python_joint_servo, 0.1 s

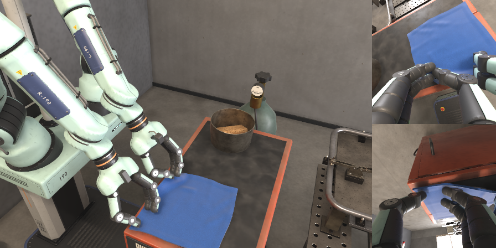R joints -23 19 -19 142 -123 19 37, 510 -208 27, 48 0 -88, 22 97 12, 34, tips 0 -29 176, 15 27 178, -15 27 178. L joints -77 48 -42 120 -36 18 139, 527 -64 57, 52 4 -85, -26 -94 -21, 0, tips 0 7 173, 15 -5 175, -15 -11 177. Torso joints 530. Camera 827 -612 701, -34 73 -59, 91 42 0
right.servo_j([-0.405, 0.338, -0.328, 2.480, -2.152, 0.339, 0.645])
right.gripper.move(0.034)
right.move_thumb(0.000, -0.029, 0.176)
right.move_index(0.015, 0.027, 0.178)
right.move_middle(-0.015, 0.027, 0.178)
left.servo_j([-1.338, 0.832, -0.725, 2.090, -0.634, 0.321, 2.421])
left.gripper.move(0.000)
left.move_thumb(0.000, 0.007, 0.173)
left.move_index(0.015, -0.005, 0.175)
left.move_middle(-0.015, -0.011, 0.177)
torso.move(0.530)

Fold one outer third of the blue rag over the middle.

right.servo_j([-0.396, 0.344, -0.323, 2.478, -2.163, 0.337, 0.654])
right.gripper.move(0.036)
right.move_thumb(0.000, -0.029, 0.177)
right.move_index(0.015, 0.028, 0.178)
left.servo_j([-1.336, 0.831, -0.724, 2.088, -0.634, 0.323, 2.418])
left.gripper.move(0.001)
left.move_thumb(0.000, 0.000, 0.170)
left.move_index(0.015, -0.002, 0.174)
left.move_middle(-0.015, -0.001, 0.173)
